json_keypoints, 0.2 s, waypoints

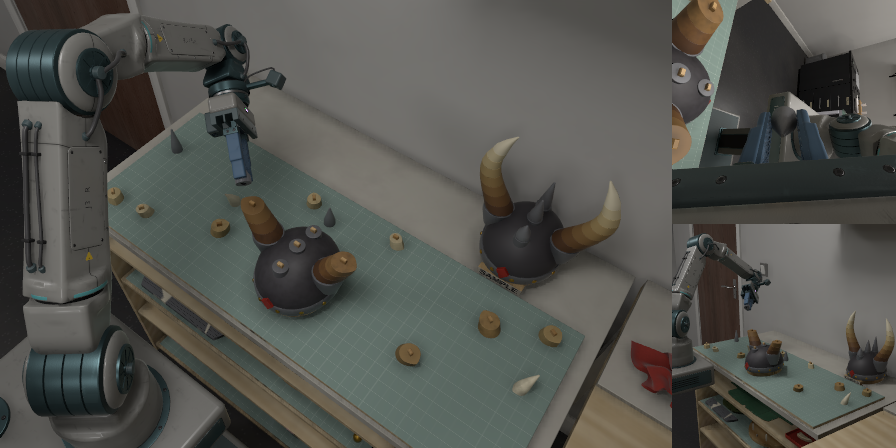R 442 56 320, -59 -67 -45, -48 -15 86, 25. Base. Camera 9 -441 1042, 49 34 -80, 59 -80 2
{"arm": {"points": [512.1, 136.7, 373.7, 452.5, 59.4, 300.4, 430.8, 52.4, 339.0]}, "base": [0.0, 0.0, 0.000]}

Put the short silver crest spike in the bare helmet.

{"arm": {"points": [509.0, 126.7, 373.8, 449.9, 54.5, 296.5, 434.0, 45.2, 324.6]}}
